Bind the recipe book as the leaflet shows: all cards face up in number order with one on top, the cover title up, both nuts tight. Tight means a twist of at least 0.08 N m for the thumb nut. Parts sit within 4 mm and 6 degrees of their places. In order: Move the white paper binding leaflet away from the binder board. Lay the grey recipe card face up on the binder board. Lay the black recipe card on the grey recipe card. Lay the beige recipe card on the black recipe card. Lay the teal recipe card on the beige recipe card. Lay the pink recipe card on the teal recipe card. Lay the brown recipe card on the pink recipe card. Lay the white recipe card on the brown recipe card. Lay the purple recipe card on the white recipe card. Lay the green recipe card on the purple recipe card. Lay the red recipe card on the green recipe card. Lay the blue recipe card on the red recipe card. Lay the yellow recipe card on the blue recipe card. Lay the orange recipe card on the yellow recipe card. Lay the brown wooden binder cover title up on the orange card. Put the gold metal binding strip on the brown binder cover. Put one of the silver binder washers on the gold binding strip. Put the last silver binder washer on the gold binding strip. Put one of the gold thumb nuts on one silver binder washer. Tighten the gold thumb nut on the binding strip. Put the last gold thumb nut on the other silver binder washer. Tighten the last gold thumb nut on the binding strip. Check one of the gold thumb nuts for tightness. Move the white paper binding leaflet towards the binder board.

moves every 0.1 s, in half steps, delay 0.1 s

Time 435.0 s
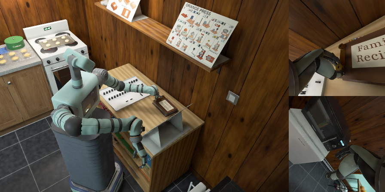C540 R504745409477595482560499420055t513506605i518573605m504574606e430683412 L540829627500600500467500405020t513476604i520444605m505442605e458785617

Lt502479492i498516496m499514496
L497496500500502500500t502477491i498516495m499514495
L496496498500512500500t502476491
L496496498500522500500t502479492i497513496m500511496
L496496498500528500500t501483494i497511497m500509497
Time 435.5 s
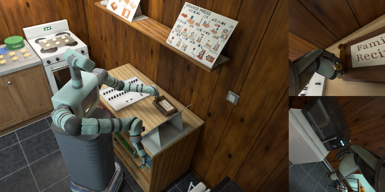C540 R504745409477595482560499420055t513506605i518573605m504574606e430683412 L540829628500600500462500408015t514474604i521447605m505445605e457785618

L496496498500528500500t501480492i497512496m500510496
L497496500500528500500t500478491i497515495m500512495
L497496500500530500500t499477490i497516494m500513494
L496496498500530500500m500512495
L496496498499528498500
